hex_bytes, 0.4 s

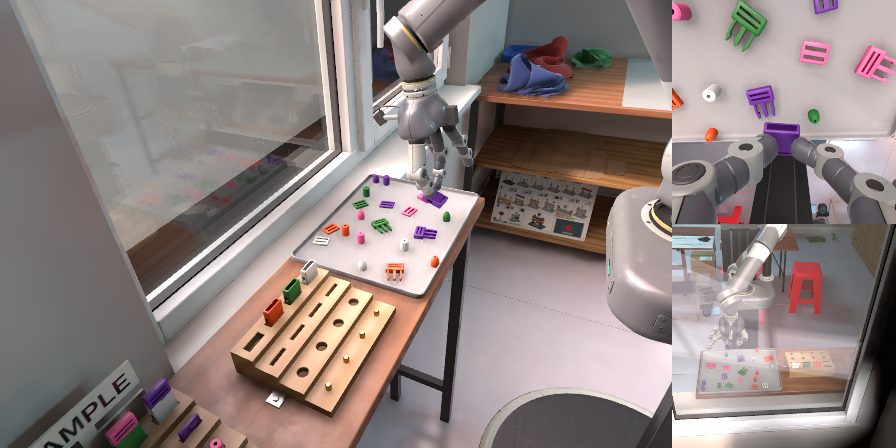R 155 441 774, 14 98 -11, 57 1 82, 11, tips 0 -18 176, 30 111 167, 0 16 178, -30 111 167. Camera 552, -5 56 83, 100 8 0

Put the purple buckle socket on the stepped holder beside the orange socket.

81B45A7317F8A8B7CDFFF800800800800800800800800800800800800
